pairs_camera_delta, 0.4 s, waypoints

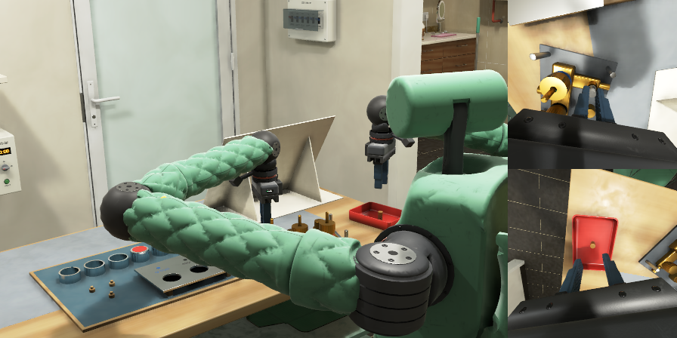R 365 38 1968, 3 96 29, -48 27 -84, 37. L 32 143 1836, 3 96 29, -23 -28 93, 13. Camera 737, -3 -96 -29

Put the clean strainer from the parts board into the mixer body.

R: position x=+0 y=+0 z=+0 rotation rx=+0.1 ry=+0.0 rz=+0.0 | L: position x=+0 y=+7 z=+2 rotation rx=+0.1 ry=+0.0 rz=+0.0 grip=-3
